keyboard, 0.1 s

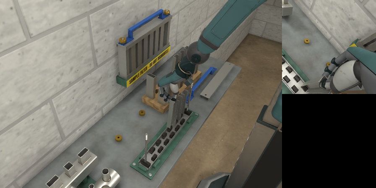R 117 655 685, 16 98 -13, -88 20 43, 0, tips 15 34 125, 21 46 119, 4 44 116. Base. Camera 844, 0 67 74, 100 0 0

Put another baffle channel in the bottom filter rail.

> d1 f2
